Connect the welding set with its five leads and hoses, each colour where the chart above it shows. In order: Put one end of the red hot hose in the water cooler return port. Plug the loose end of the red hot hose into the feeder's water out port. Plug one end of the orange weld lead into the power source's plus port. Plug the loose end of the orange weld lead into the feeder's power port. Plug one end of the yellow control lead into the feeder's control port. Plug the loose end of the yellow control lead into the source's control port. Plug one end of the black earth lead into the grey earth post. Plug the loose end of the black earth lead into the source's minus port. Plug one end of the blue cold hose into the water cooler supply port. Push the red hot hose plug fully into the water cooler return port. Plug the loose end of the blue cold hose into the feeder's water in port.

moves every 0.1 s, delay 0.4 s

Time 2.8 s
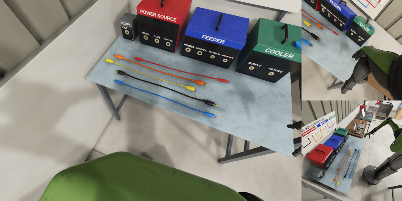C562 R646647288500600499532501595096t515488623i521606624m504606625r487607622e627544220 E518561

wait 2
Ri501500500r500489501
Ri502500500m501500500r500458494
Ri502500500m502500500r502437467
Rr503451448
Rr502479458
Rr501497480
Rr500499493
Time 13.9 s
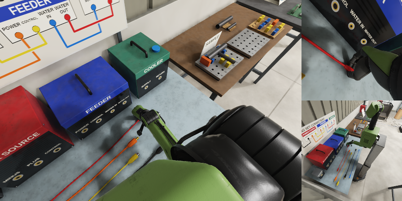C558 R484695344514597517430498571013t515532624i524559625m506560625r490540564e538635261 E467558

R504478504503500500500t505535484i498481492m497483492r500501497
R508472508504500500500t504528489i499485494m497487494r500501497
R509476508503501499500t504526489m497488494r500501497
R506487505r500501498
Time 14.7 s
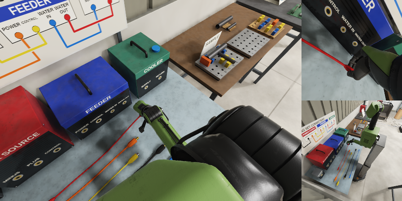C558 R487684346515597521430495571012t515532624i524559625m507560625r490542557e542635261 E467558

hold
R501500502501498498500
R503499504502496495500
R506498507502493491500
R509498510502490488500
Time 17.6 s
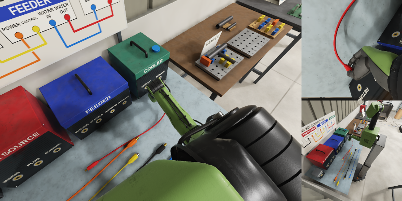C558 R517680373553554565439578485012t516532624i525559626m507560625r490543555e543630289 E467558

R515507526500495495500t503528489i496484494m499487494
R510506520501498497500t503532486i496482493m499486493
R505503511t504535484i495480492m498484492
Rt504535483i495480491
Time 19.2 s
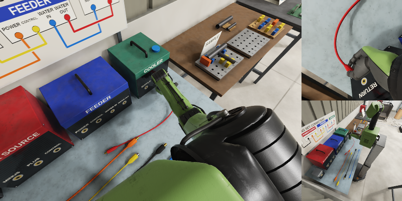C558 R527682391548549573462587467012t516532624i524559626m506559625r490543555e539624304 E467558

R493500507499500501500
R494500506t501527489i497485494
R495500504t500529488i497484494m500489495
R496500503500499500500t501532486i497482493m500487494
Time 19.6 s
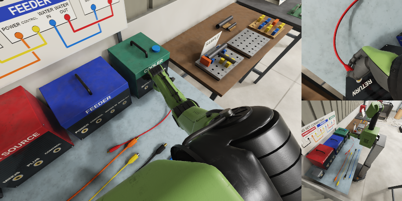C558 R523682396544551574465585462012t516532624i524559626m506559625r490543555e533620310 E467558

Rt501535483i497480491m499485492
Rt501536482i496478490
R498500502500500500500
R498500501i492480491
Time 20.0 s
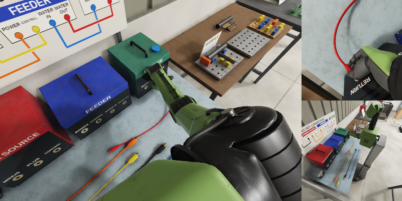C558 R521683398544552573464585461012t517532624i524560626m506559625r490543555e530618313 E467558

Rm500488495
hold
Rt500535483i498477490m500487494
hold
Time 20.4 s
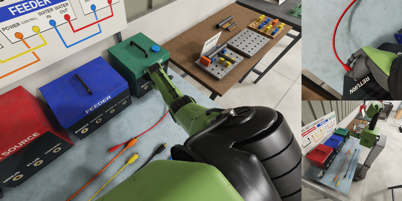C558 R520682399544552573464585461011t518532624i530558625m505557623r490543555e530618314 E467558

R499499502
R497498504
R495497506500500500500t499534483
R494497508500500501500
R493496509500500501500
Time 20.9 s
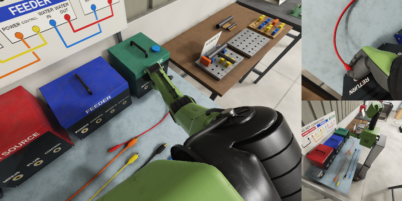C558 R520683398544553573464585461011t517534624i520561626m505558624r490543555e530618313 E467558

R492496511t497534483i499476489
R492497511
R493497510i497477489
Rt495535483i493479491
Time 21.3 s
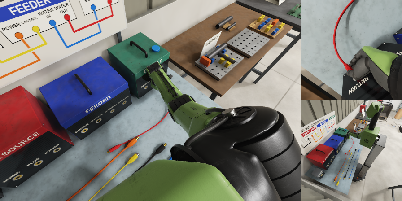C558 R519682399544553572464584460011t517534624i520561626m505558624r490543555e528617315 E467558

R496500504
R498501502
R499501502t494534483i495477489
hold
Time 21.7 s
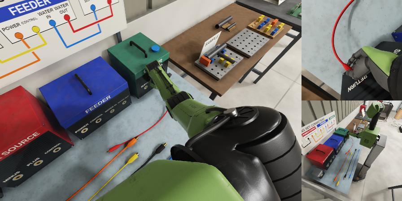C558 R518682401544554572463584459010t520533624i528560626m506558624r490543555e527615317 E467558

hold
R499500501
R501500500499500499500t493534483
R501500499
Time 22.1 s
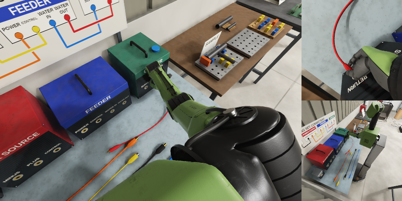C558 R518682400543554572463584460010t519534624i524561626m505558624r490543555e528616316 E467558

Rt498526489i497483493m500490495
R499500500t498509497i499494498m500497498
R498500500t500499500i500501500m500501500
R496497497499500500500t500498500i500502500m500502500
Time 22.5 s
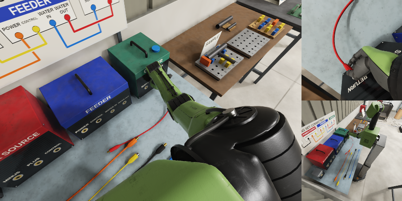C558 R519682400543553572463584460010t518534624i524560626m505558624r490543555e528616315 E467558

R494492491498501500500t499497500i500503500m500504501
R498483481496502498500t500497500i500504500m500505501
R506476473495503496500t499493500i499508499m500509500r500498504
R518475468495504494500t498494500i499506499m500507500r500499505
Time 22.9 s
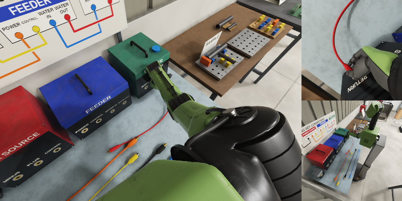C558 R519682400544554572464584460013t518532624i525562626m505558624r490543555e528616315 E467558

R528477466495505493500m501505500r500500506
R534483464496505492500t498498500i500501500r500499506
R535488463496505491500
R530492468497503492500r500499503
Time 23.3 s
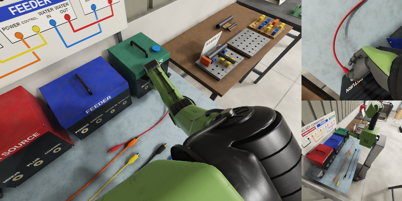C558 R518675392547556568465583456023t518528624i524567626m505564625r490542556e531620310 E467558

R522495477498502494500
R513498488i500499500r500500501
hold
hold
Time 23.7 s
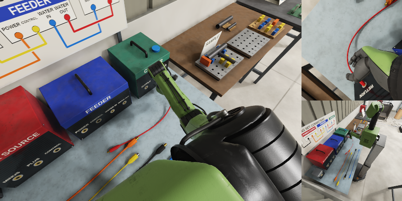C558 R530668377557555562471583453031t515524624i524570625m506569625r490541564e542625302 E467558

hold
hold
hold
R501499499
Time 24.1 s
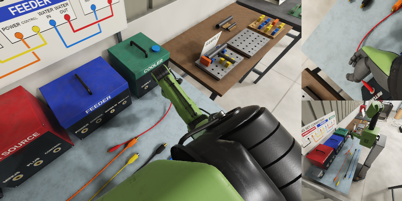C558 R536666371560553560474584452031t515524624i524570625m506569625r490541566e547626298 E467558

hold
hold
hold
B498500500
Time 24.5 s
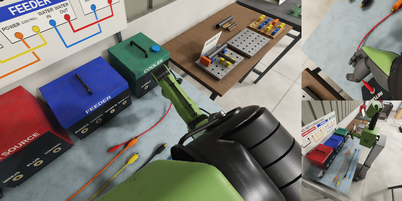C558 R537666371560553560474584452031t515524624i524569625m506569625r490541566e548626298 E467558

B490500502
B479500504
B468500506
B458500508
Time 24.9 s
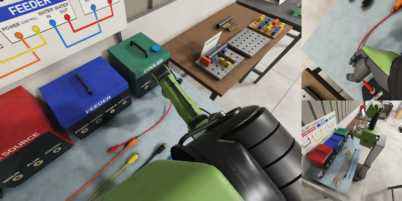C558 R537666370561552560474584452031t515524624i524569625m506569625r490541566e548626298 E467558

B449500510
B442499511
B437499512
B433499511
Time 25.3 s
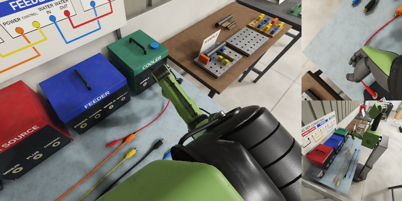C559 R537666370561553560474584452031t515524624i524569625m506569625r490541566e547626299 E467558

B432499511
B433499512
B435499511
B439499510
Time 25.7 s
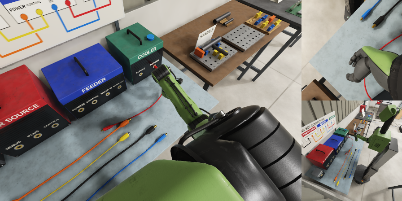C558 R537666370561552560474584452031t515524624i524569625m506569625r490541566e546626300 E467558

B446500510
B453500508
B462500507
B473500506
